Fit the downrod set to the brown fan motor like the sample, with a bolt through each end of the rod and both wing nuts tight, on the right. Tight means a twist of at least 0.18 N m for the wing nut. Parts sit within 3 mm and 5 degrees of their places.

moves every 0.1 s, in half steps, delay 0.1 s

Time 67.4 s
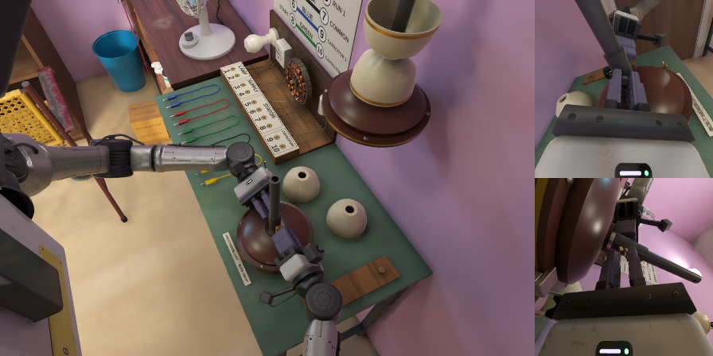C555 R504689341458507590438425477016e504677221 L499690352543501410423553464012e398682391

R498500501546492401500
R500500500546490401500
R500500500547490402500e477520509
R500500500547492402500
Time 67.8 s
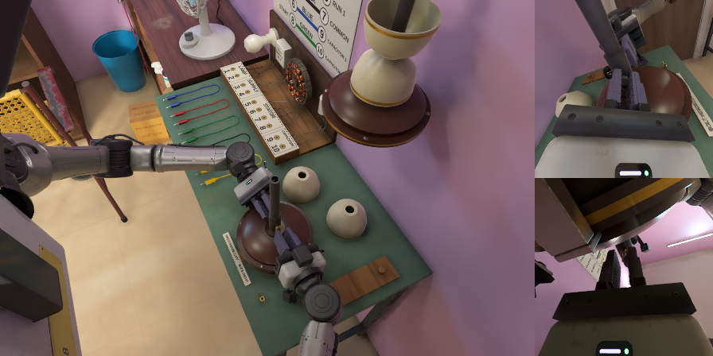C555 R504690341457508590410494457016e498683222 L499690352543501410423553464012e398682391

R498500501547492402500
R498500501546490401500
R501498502546490401500
R501500502547492402500
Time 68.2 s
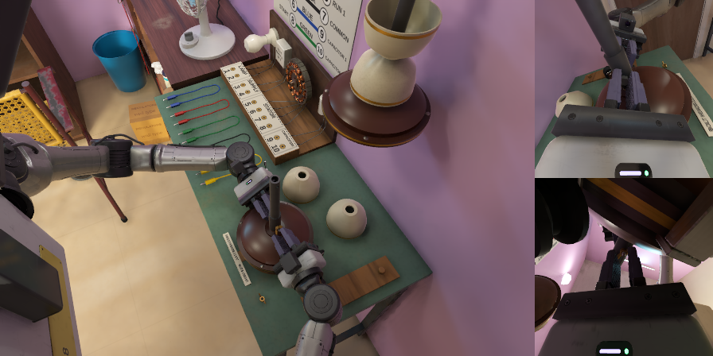C555 R504690341456508590435566462016e493687224 L499690352543501410423553464012e398682391

R500500500547492402500e482512509
R497500499546492401500e485510506
R500500500546492401500e486510508
R500500500547490402500
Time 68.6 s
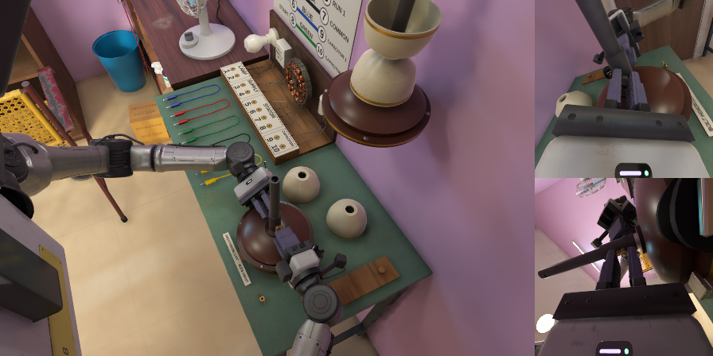C555 R504690341457509590499600490016e489690226 L499690352543501410423553464012e398682391

R500500500546490401500
R499500505539494416500
R491500517529496439500
R491500520506498487500
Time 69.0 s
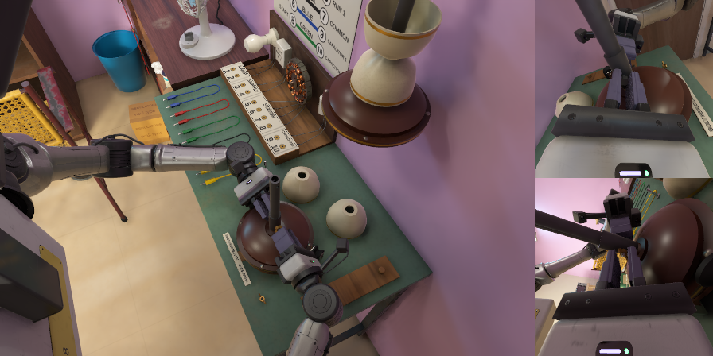C555 R504690342457509590559579520016e485692228 L499690352543501410423553464012e398683391

R496500512478504548500
R501500502459508587500e516490492
R501500497452510603500e521488488
R501500497450508604500e521486488
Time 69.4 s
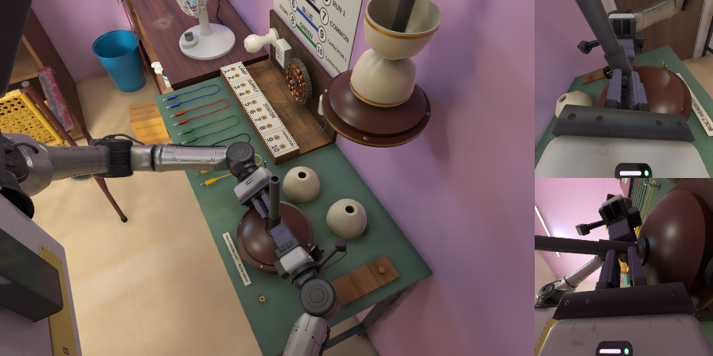C555 R503690344457509590527596504016e486691230 L499690352543501410423553464012e398683391

R500500500451508606500e520488490
R500498500453510605500
R500498500452510603500
R500498500452510603500
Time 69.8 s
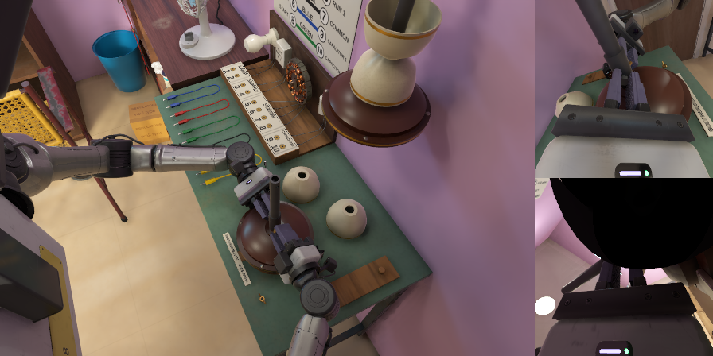C555 R503690344457508590454584470016e490689227 L499690352543501410423553464012e398683391

R500498500453510605500
R501498502451510606500e527478491
R503498501451508606500e530476492
R503500501451508606500e528476493
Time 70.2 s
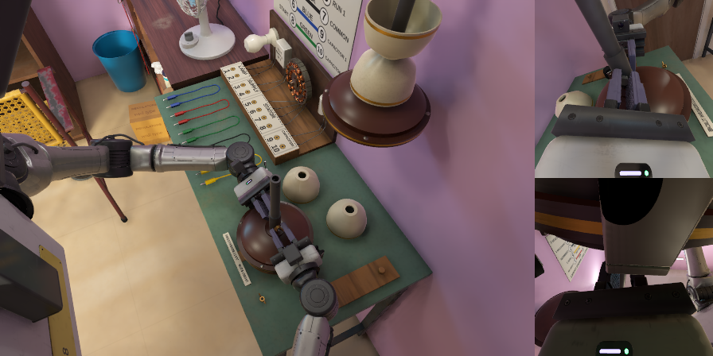C555 R502690344457507590412516456018e494686225 L499690352543501410423552464012e398682391

R503500501451510606500
R503500501460508582500
R502500499479504543500
hold
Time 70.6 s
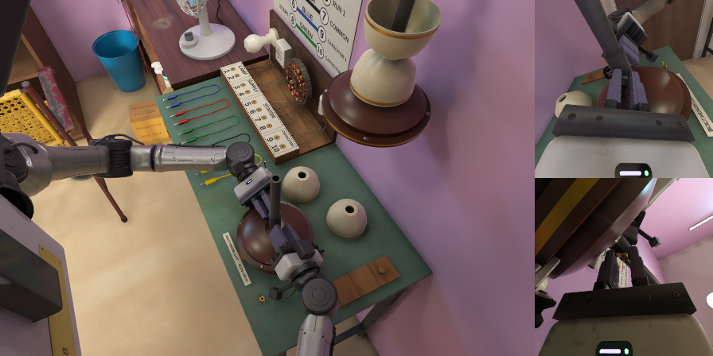C555 R503689344457507590421449466020e500681224 L499690352543501410423552464012e398682391

hold
R502500499515498470500 L500500500500500500514
R502500499529496436500 L500500500500500500510
R502502499536494420500
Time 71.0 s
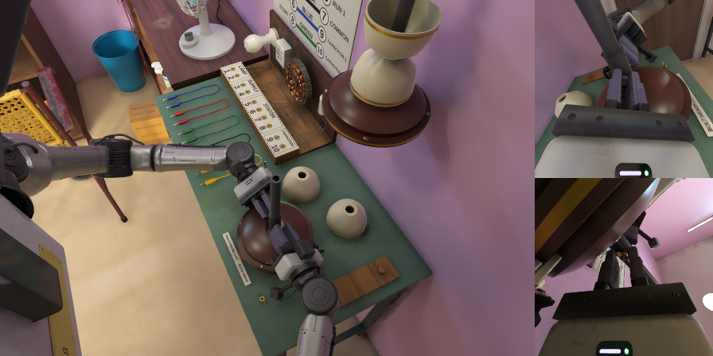C555 R503689344457507590418455464018e499682224 L499690352543501410423552464012e398682391

R502502499533494427500
R498500501522496454500
R498500501509498483500
L500500500
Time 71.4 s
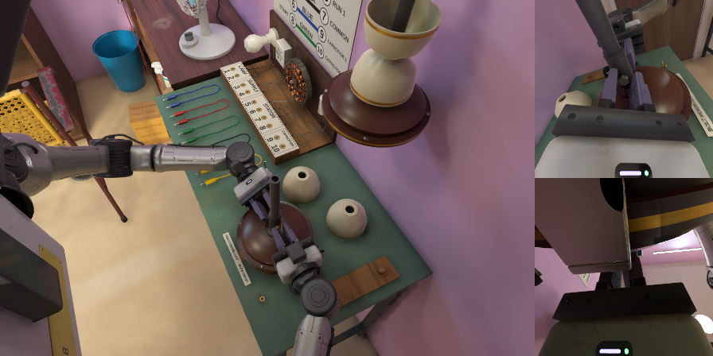C555 R503690344457507590410508456016e495685225 L499690352543501410423552464022e398682391

R502500499
hold
hold
R508494481500500500540 L490494518500500500540
R517486466500500500540 L484486535502500499540e486482523
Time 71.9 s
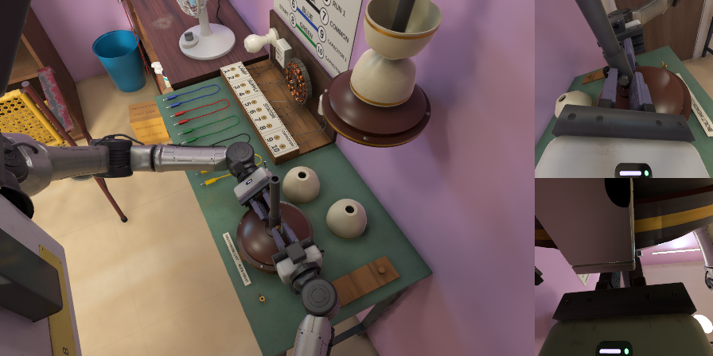C555 R503690344457507590411508456016e495685225 L498690352543501410423552464022e398682391

R529480466499502498540 L487486540505500501540
R538476482498506497540 L497488534510500506540
R562468510496514493540e538468501 L509492527517500509540
R581462533492520491540 L516494523521500511540
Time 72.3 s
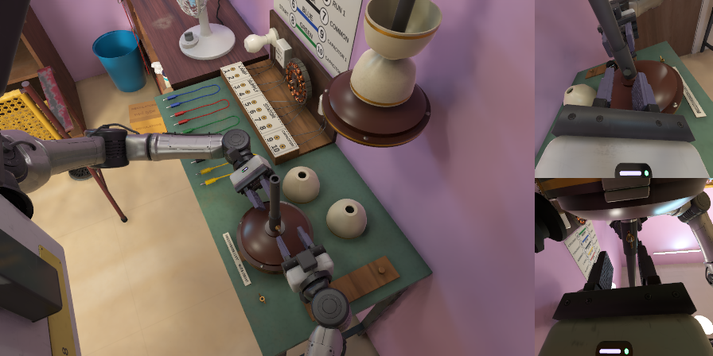C555 R510685338460509591409509459044e498683220 L496688360543507410422552467035e396678396

R591466551491526493540 L524496521526498512540
R587476560493530500536 L529498522533498516540
R573502559492534507500 L530498524535498516536
R566524556491534512500 L530498524535498516500
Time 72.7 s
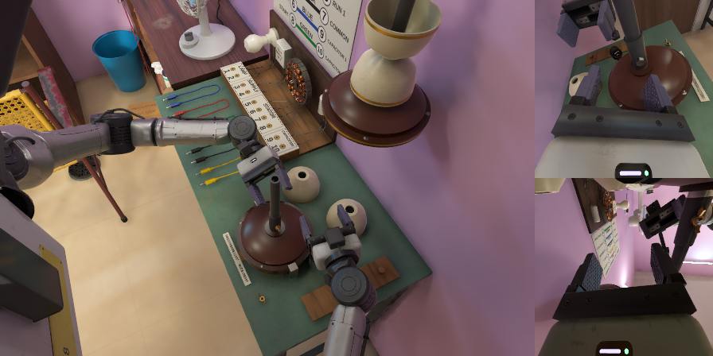C555 R528679349478515596403510476080e506675227 L501687364542529414417550476071e400671402

R567546553488530512500 L528500523535498516500
R571556553485526509500 L528502523536498518500
R563556546482520506500 L528502528536498518500
R550548538483514503500 L528504532534500517500
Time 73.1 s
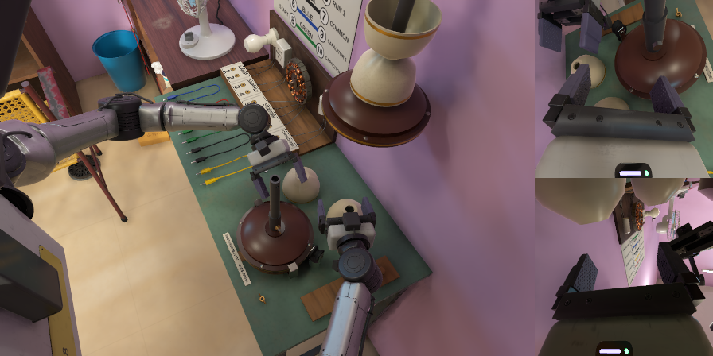C555 R542688360496523597400502496094e508672240 L507687369538555425411544487094e408663407

R532534523488510500500 L528512539534502517500
R516520511493506500500 L524520548535504519500
L520528560533506520500
R501502502 L517536564531510521500
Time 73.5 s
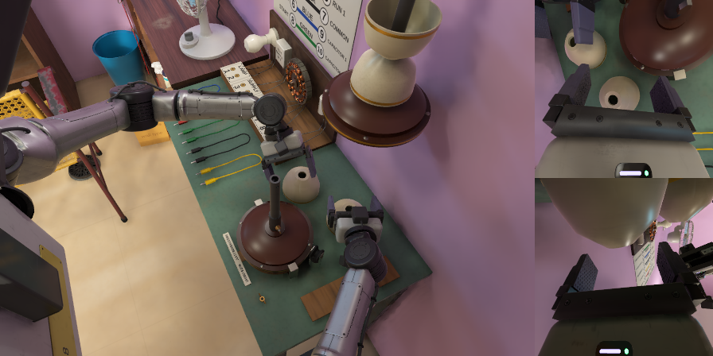C555 R548694365502530595400501501094e507669250 L513690378528576441406533499094e418655408

L516534554531510521500
L515528533531508521500
L516520516532508523500
L516516507532506523500
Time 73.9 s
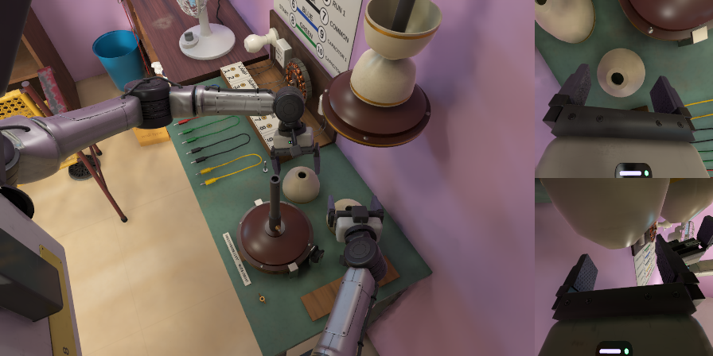C555 R548694365502530595400501501094e507668250 L516697389511590458402517510094e428650406

L515510502527506519500
L511510503523504514500
L507506500515502510500
L504502500509502507500
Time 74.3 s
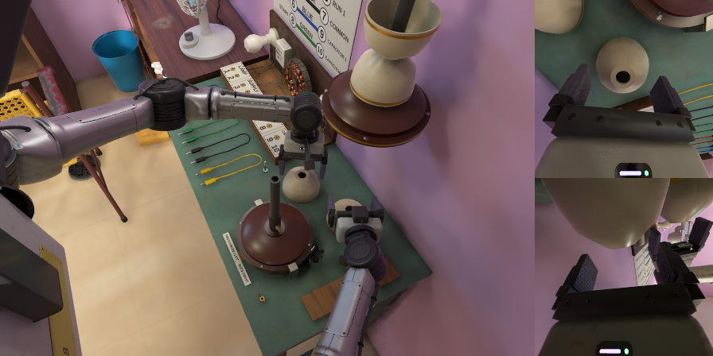C555 R548694365502530595400501501094e507668250 L519699389498597475401502516094e438647401

Le506490499
hold
hold
hold
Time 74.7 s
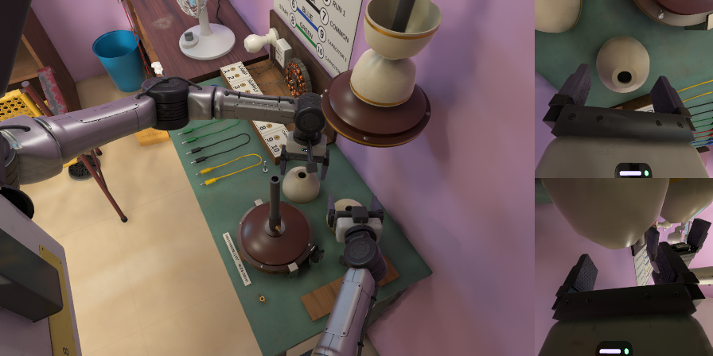C555 R548694365502530595400501501094e507668250 L519699389496597477401500517094e440645401

hold
R500514500 L499516498
R500528500501500502500 L499530498502498499500
R497538499 L497538499
R497536499 L498534501
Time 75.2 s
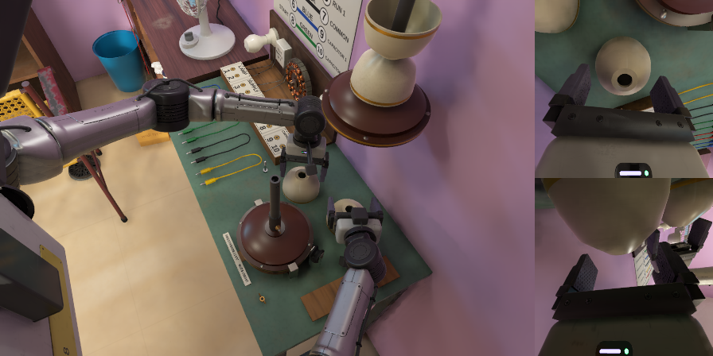C555 R548697365502530595400501501094e506670251 L519702389496597477401500516094e440646400

R498526501 L500524500
R502514499 L502514499
hold
hold
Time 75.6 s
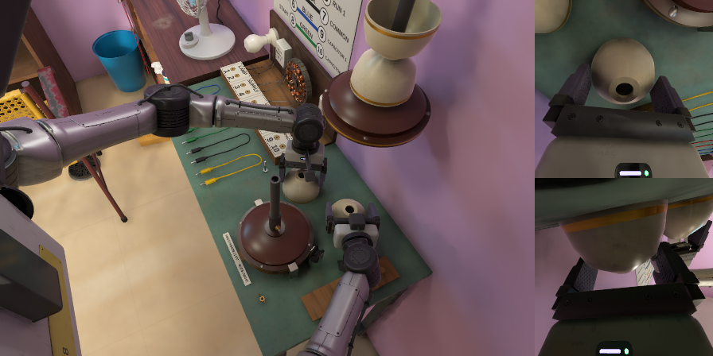C555 R548703365501529596400500501094e503672254 L519707389496597477401500516094e441649399

hold
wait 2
R500500500500500500460 L500500500500500500460
R500500500500500500460 L500500500500500500460
R500500500500500500460 L500500500500500500460
